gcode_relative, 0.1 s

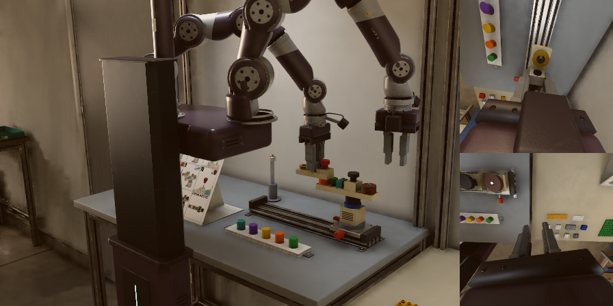R 250 -490 282, 0 0 -100, 22 -98 0, 25. L 329 -194 201, 0 0 -100, 100 2 0, 29. Base. Camera -913 -1080 623, 69 69 -24, 70 -71 -3

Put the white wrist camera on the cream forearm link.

T2 G91 G1 X0.0 Y0.0 Z0.0 A0.0 B0.0 C0.0 S0.0
